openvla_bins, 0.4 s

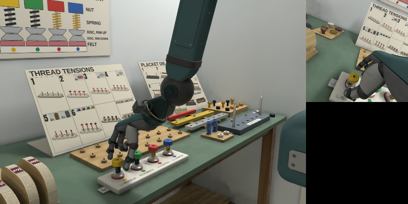R -87 145 686, -29 96 -2, -62 -18 77, 40, tips 15 9 124, 15 84 125, 6 44 74. Camera 341, 0 -98 -20

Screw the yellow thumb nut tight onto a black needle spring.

132 89 118 140 114 115 106 128 128 128 128 128 128 128 128 128
